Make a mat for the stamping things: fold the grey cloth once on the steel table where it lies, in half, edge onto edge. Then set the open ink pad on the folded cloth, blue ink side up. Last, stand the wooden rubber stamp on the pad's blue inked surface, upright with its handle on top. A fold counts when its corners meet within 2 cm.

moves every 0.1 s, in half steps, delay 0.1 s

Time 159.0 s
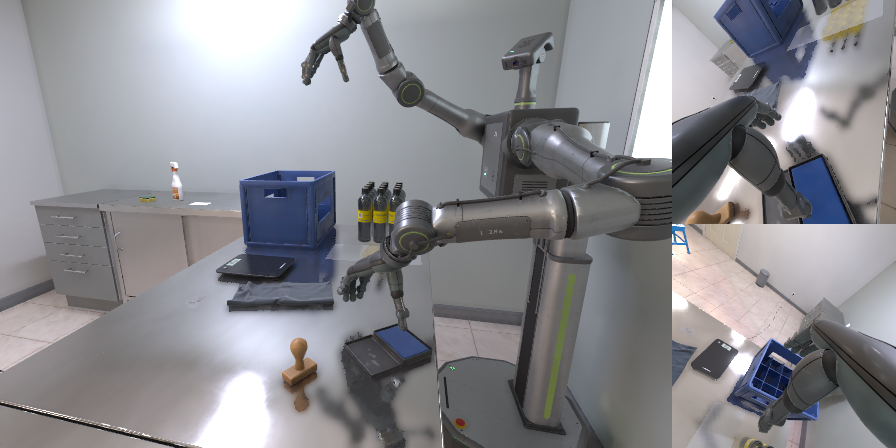C515 R494454541500600500403500525114t518487647i525624648m505625649r485625645l467623622e570459572 L523594413500600500552500415114t518521642i525367643m505367644r485366640l467369617e613524368

L524502461500508500500
L532506447500510500500
L537508438500512500500
L539512439500512500500
L534516448498510499500
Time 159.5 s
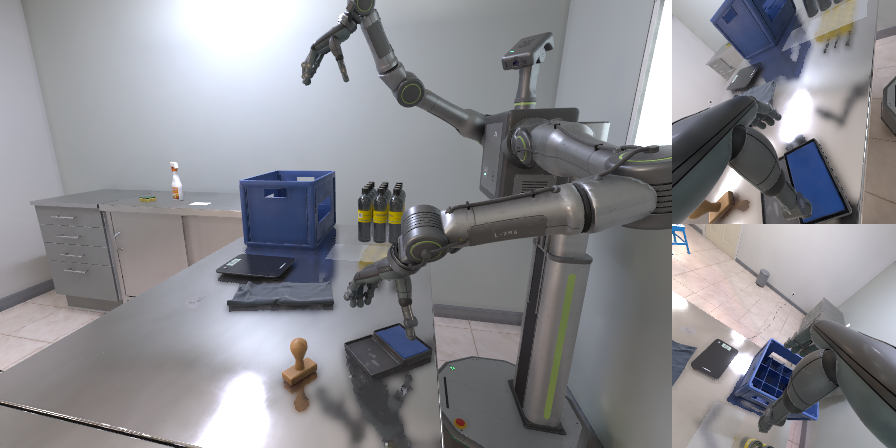C515 R494454541500600500403500525114t518487647i525624648m505625649r485625645l467623622e570459572 L527595405500600501547501412114t518521642i525367643m505367644r485366640l467369617e617517367

L527520460498508499500
L518526476
L510528487
L505526496
L504520500
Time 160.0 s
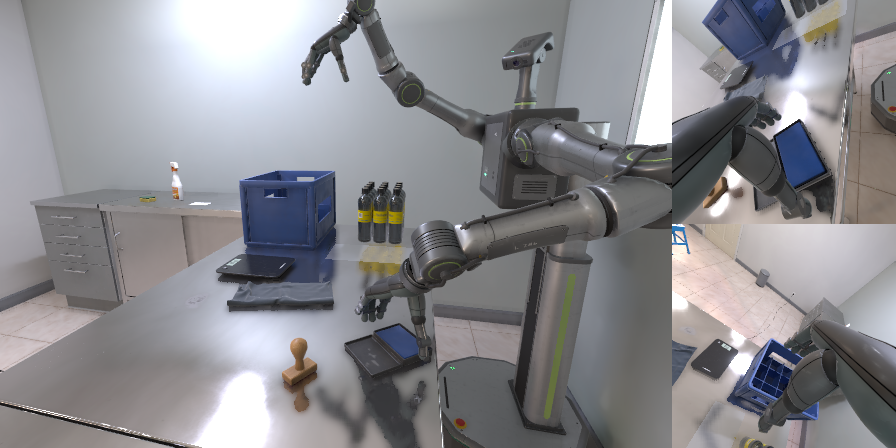C515 R494454542500600500403500525114t518487647i525624648m505625649r485625645l467623622e570459572 L531600398500600500543500410114t518521642i525367643m505367644r485366640l467369617e618521367

L504512500
hold
hold
hold
Lt500498501i500502501m500502501r500501501l500508506
Lt500494503i500506503m500505503r500505503l500511507
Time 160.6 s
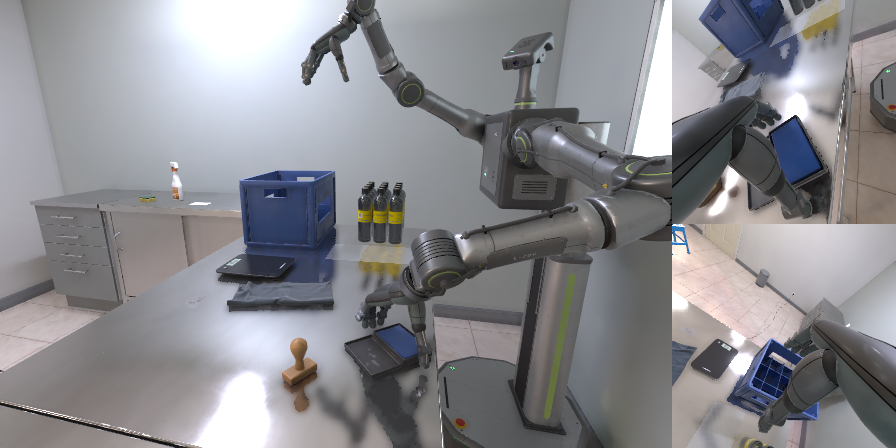C515 R494454542500600500403500525114t518487647i525624648m505625649r485625645l467623622e570459572 L531603398500600500543500410114t518521642i525367643m505367644r485366640l467369617e619523367

Lt500491505i500509505m500509505r500508505l500512507
Lt500490505i500510505m500511504r500510504l500509505
Lt500490503i500511503m500511502r500511502
Lt500489501i500511501m500511500r500511501
Lt500490501i500505500m500504500r500506500l501502501
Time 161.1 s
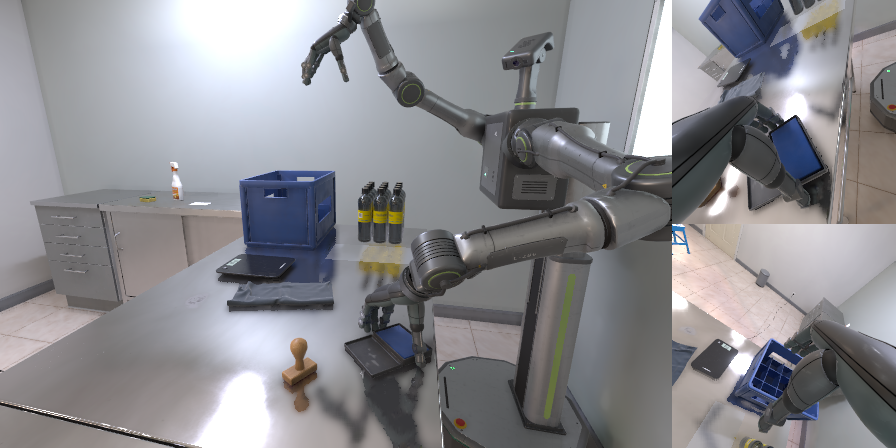C515 R494454542500600500403500525114t518487647i525624648m505625649r485625645l467623622e570459572 L531603398500600500543500410111t518510648i525381649m505381649r485379644l466384626e619523367

Lt500500501i500499500m500499500r500505500
Lt500486505i500507502m500503501r500503500
Lt500472505i500517503m500509500r500503500
Lt501459503i500523503m500513500
Lr500502500
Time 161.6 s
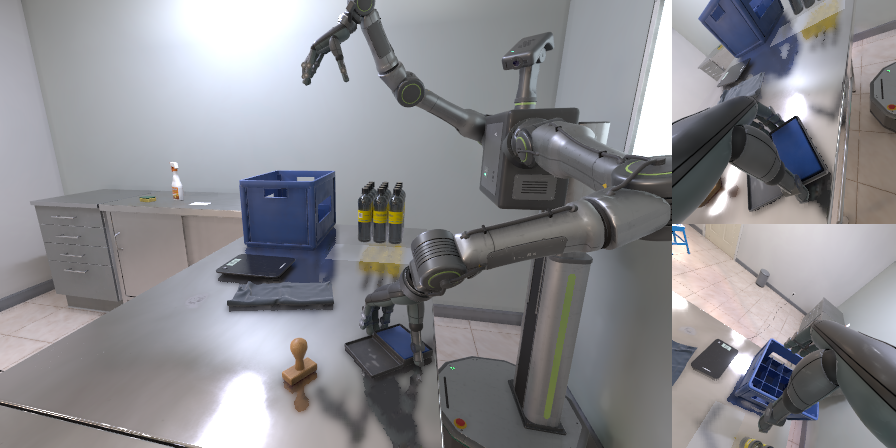C515 R494454541500600500403500525114t518487647i525624648m505625649r485625645l467623622e570459572 L531603398500600500543500410105t518505649i525383649m505382649r485386644l467385627e619523367

Li499523502m500513500
Lt500463502
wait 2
L498484508500502500500
L489470515500504500500
L477452528499506502500
L466442540499508502500
L450442556500512500500
